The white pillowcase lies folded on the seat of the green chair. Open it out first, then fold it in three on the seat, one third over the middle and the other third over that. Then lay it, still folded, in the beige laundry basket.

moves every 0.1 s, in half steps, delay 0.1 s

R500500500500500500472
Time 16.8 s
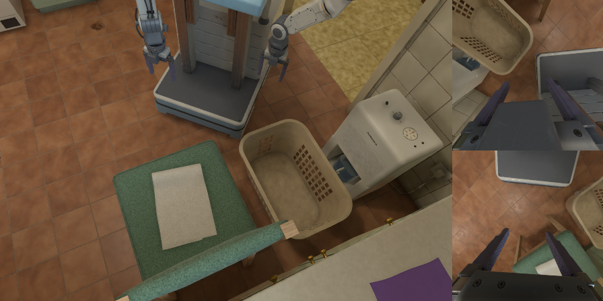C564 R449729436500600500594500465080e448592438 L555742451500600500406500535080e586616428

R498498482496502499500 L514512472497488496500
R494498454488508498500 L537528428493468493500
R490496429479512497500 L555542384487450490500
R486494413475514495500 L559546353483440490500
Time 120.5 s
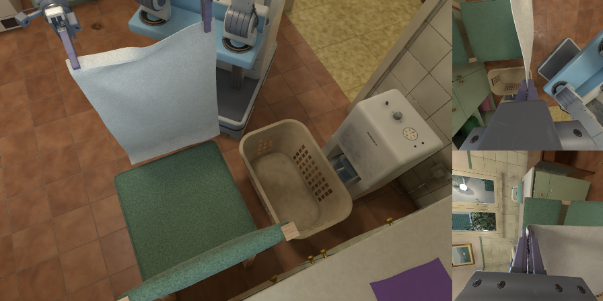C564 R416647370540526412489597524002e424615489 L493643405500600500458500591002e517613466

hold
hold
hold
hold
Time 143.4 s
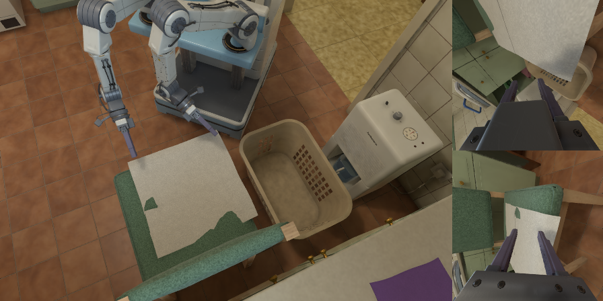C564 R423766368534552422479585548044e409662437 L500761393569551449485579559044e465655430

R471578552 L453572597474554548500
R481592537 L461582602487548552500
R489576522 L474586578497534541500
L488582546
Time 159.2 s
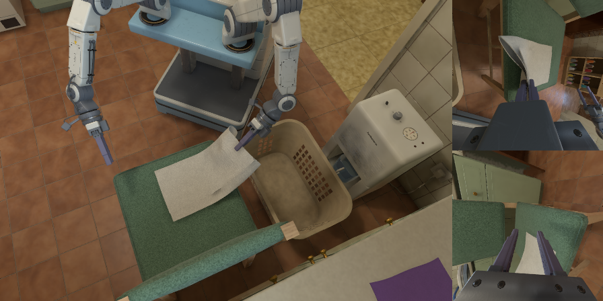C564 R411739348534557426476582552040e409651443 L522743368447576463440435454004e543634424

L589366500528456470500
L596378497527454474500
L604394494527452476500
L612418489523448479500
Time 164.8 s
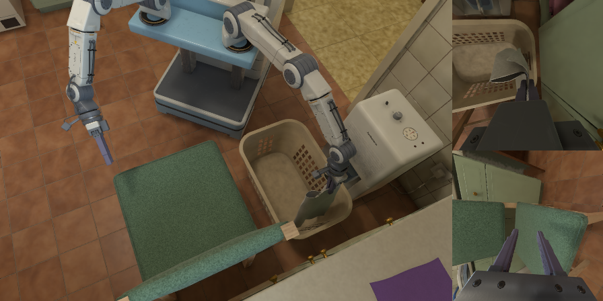C564 R411739348534557426476582552040e409651443 L614776340514597478540474412004e567683408

R500518500e502516500 L500518500e500520500
R500536500e502536500 L500536500e500538498
R500554500e502552500 L500554500e500554500
R500560500e502560500 L500560500e500560498
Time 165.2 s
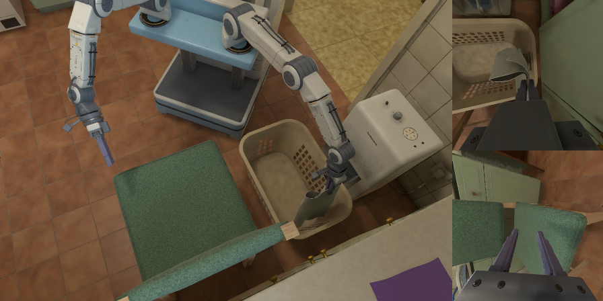C564 R411743348534557426476582552040e409653443 L614779340514597478540475412004e567686408

R500556500e502558502 L500556500e498558500
R500544500e502546502 L500544500e498546500
hold
R500510500
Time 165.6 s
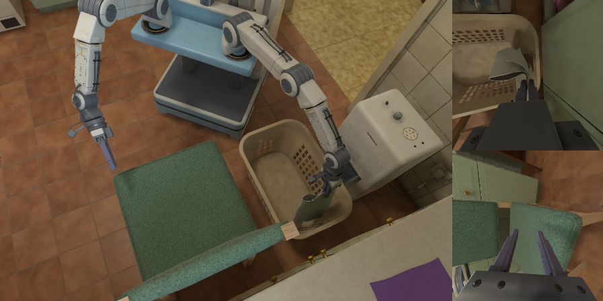C564 R412751348534557426476582552040e409662443 L614788340514597478540475412004e567695408

hold
hold
hold
hold
hold
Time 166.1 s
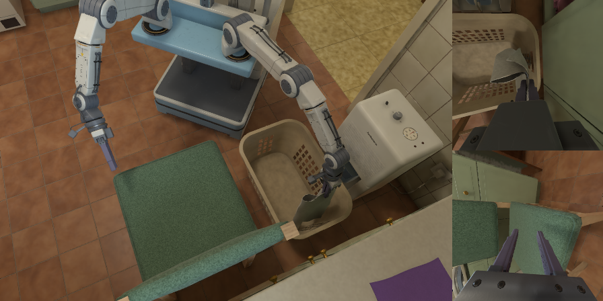C564 R412752348534557426476582552040e409663443 L614788340514597478540474412004e567696408

L503530508503516496500
L504562516507534491500
L502586528509546489500
L497592535509546489500
L490586546509540491500
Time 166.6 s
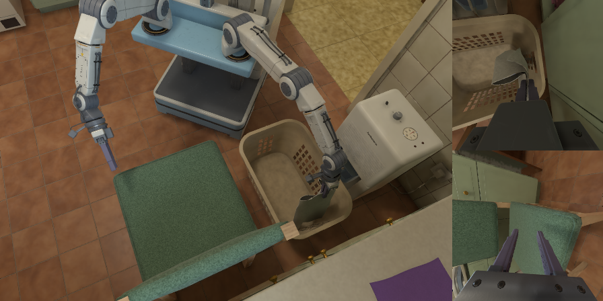C564 R412752348534557426476582552040e409663443 L614795341514597479527476407004e568700408

L483582553509532495500
L476576562508522497500
L469570569508514501500
L464562576508506503500
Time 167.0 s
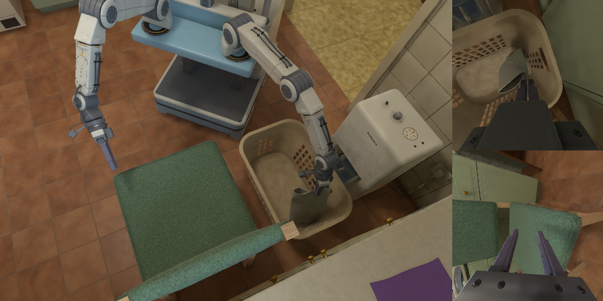C564 R412752348534557426476582552040e409663443 L612808349514597481508479402004e569703409

L458558580
L457558583507498505500
L455560583505494505500
L457562583504492503500
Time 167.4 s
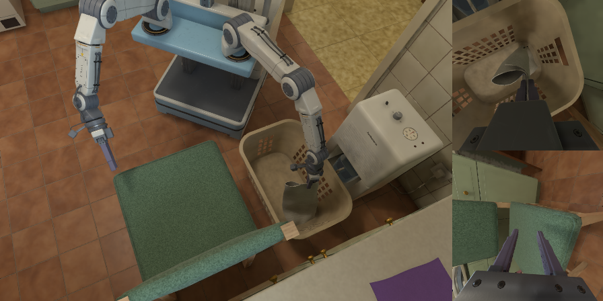C564 R412752348534557426476582552040e409663443 L606818361512598484506483402004e570700410

L457564583504492503500
L458566580502490502500
L458568578500490502500
L460570576500488502500
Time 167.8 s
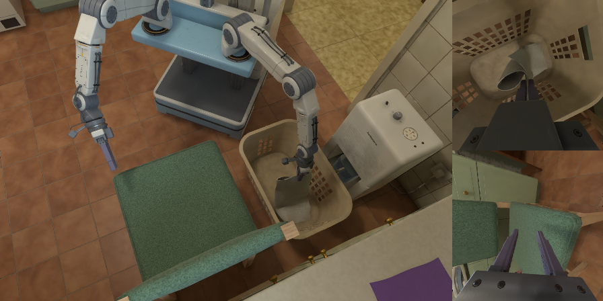C564 R412752348534557426476582552040e409663443 L600828373511598486511485402004e571701410

L462570574500490502500
L466564563500490502500
L473554552500492502500
L477546541500492500500
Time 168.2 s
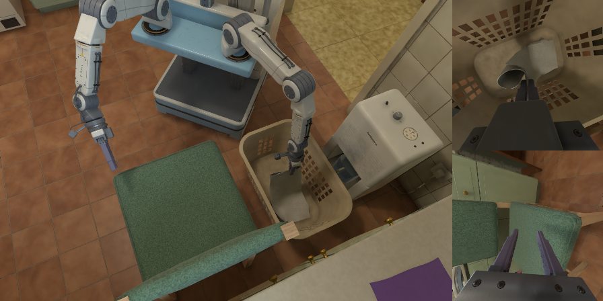C564 R412752348534557426476582552040e409663443 L594839384511599487517485403004e572706411

L479546539500492500500
L478556543500490500500
L473568554500488500500
L472580558500486500500
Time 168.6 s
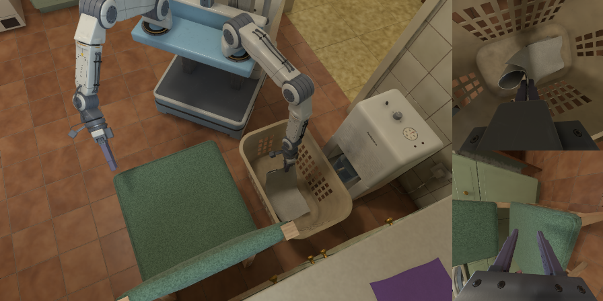C564 R412752348534557426476582552040e409663443 L590846391511599487521485403004e573712412

L470586561498486500500
L471590556498486502500
L471592554500486502500
L472594550500486502500
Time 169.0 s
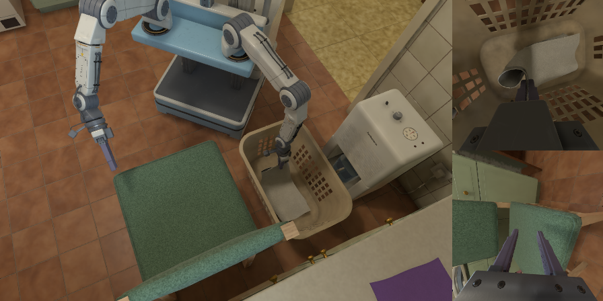C564 R412752348534557426476582552040e409663443 L586859400511599487528484405004e573723414

L474596550500488502500
L478598545501488504500
L478598545503488504500
L479600541503488504500
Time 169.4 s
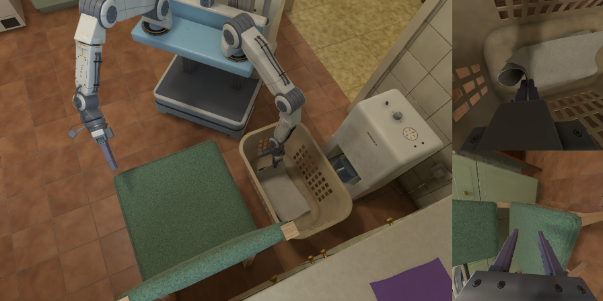C564 R412752348534557426476582552040e409663443 L582874407511599488534485407004e572738418

L481590537502488502500
L487562526500492502500
L492534515
hold
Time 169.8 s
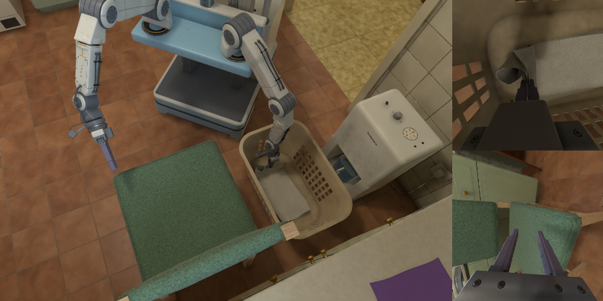C564 R412752348534557426476582552040e409663443 L579888413510599490540487409004e568752424

hold
L500500500
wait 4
L506464485
L514428472
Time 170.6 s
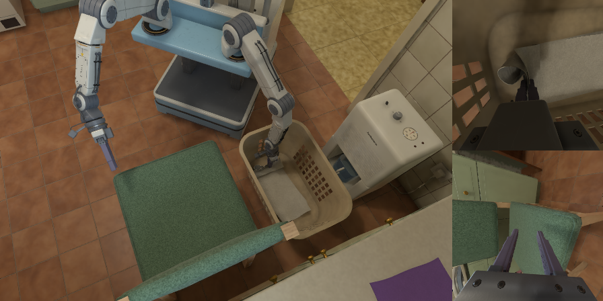C564 R412752348534557426476582552040e409663443 L578889414510599490541487410004e567753425

L520396457
L522386455
L524384450503500504500
L524388450504500503500
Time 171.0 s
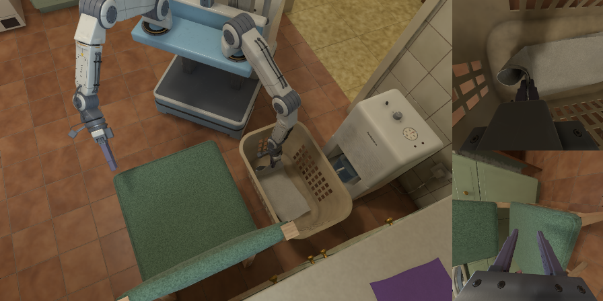C564 R412752348534557426476582552040e409663443 L581877409510599489541486410004e571741419

L521410459504500503500
L514438472504500503500
L508462483
L506474485
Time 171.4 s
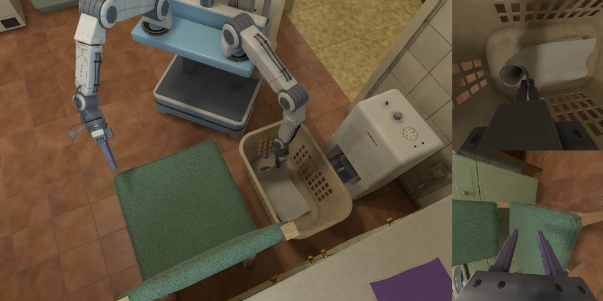C564 R412752348534557426476582552040e409663443 L584862402508599491541489409004e573726414

L504478487502500502500
L506478487502500502500
L507478489503500504500
L504478487
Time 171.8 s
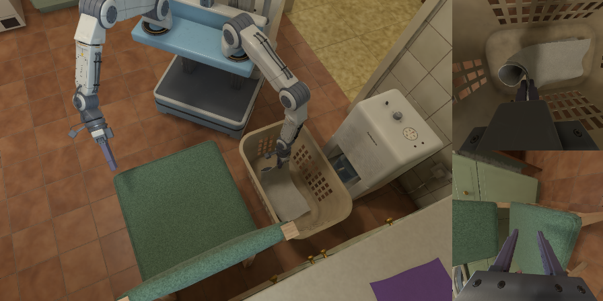C564 R412752348534557426476582552040e409663443 L585858400507599492541490409004e573722413

L504478487503500504500
L504478487
L508474487504498503500
L511464480506498503500
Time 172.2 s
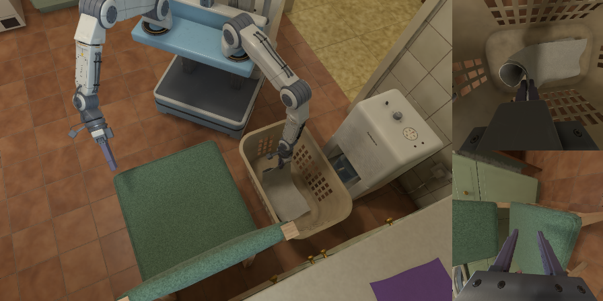C564 R412752348534557426476582552040e409663443 L586855398506600493541492409004e573720413

L515454474507500505500
L516448470509500505500
L519438463509500507500
L522422453513500510500
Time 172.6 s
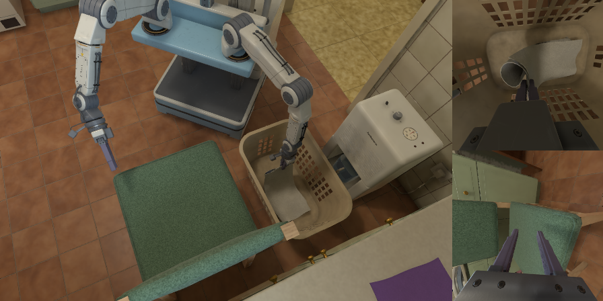C564 R412752348534557426476582552040e409663443 L588849394503600496541495409004e573715412

L527404446516500512500
L528392442518500514500
L527386444520500515500
L525384446522500517500
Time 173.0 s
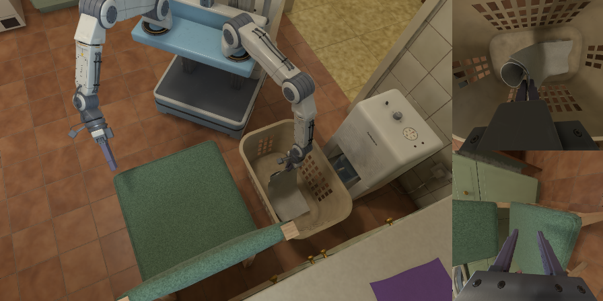C564 R412752348534557426476582552040e409663443 L592836387498600503541504409004e572707411

L522382451522500517500
L519380459522500517500
L516376466522500517500
L513374474524500517500
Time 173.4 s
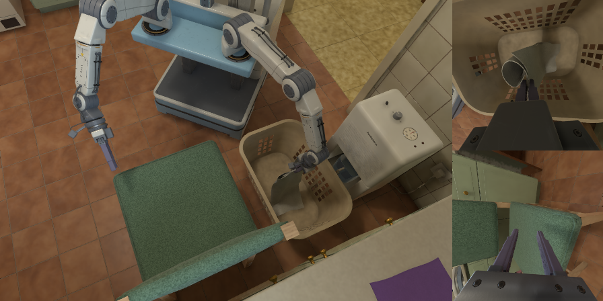C564 R412752348534557426476582552040e409663443 L595818379490598514540517410004e571703410

L509372481524500517500
L505370489524500517500
L501390496520500515500
L498426500
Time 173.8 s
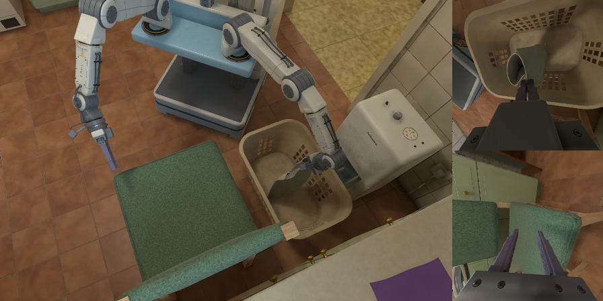C564 R412752348534557426476582552040e409663443 L597799375481595526538531413004e571704410

hold
L499486504
hold
L500498502
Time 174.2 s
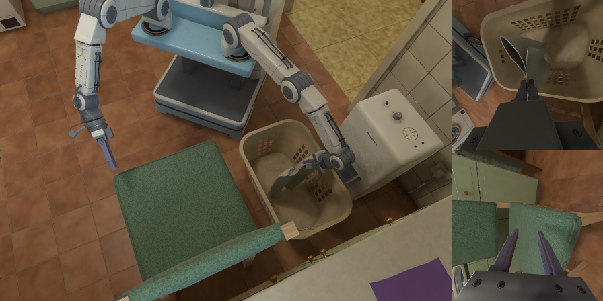C564 R412752348534557426476582552040e409663443 L597790375477592531537538415004e571705410

hold
hold
hold
hold
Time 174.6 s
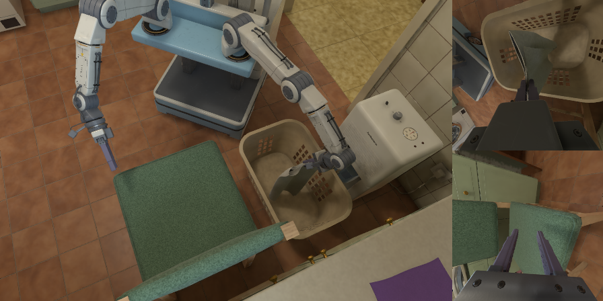C564 R412752348534557426476582552040e409663443 L597790375477592531537538415004e571705410

hold
hold
hold
hold
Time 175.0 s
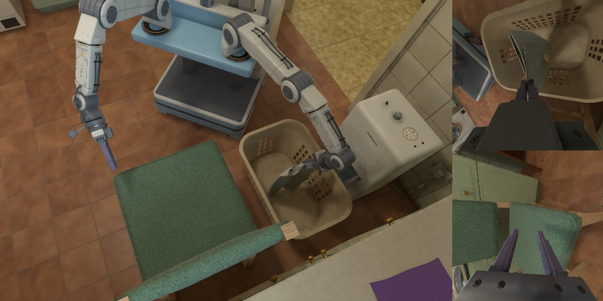C564 R412752348534557426476582552040e409663443 L597790375477592531537538415004e571705410

hold
hold
hold
hold
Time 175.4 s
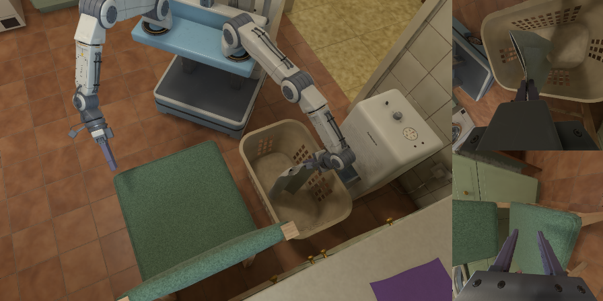C564 R412752348534557426476582552040e409663443 L597790375477592531537538415004e571705410

hold
hold
hold
hold
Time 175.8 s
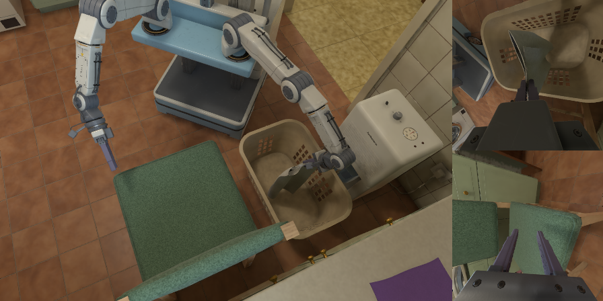C564 R412752348534557426476582552040e409663443 L597790375477592531537538415004e571705410

hold
hold
hold
hold
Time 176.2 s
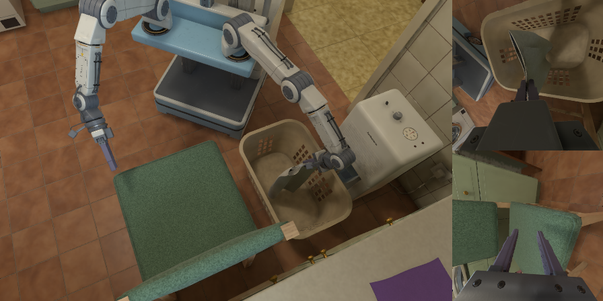C564 R412752348534557426476582552040e409663443 L597790375477592531537538415004e571705410

L514508468489500491500
L528518436475500481500
L540526408464500475500
L547530397458500469500
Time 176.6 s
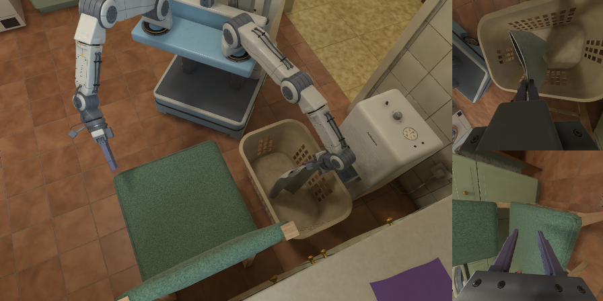C564 R412752348534557426476582552040e409663443 L599791372480594527538533414004e570706410

L550532392455500468500
L548534393455500468500
L549540397455500468500
L543548403458500469500
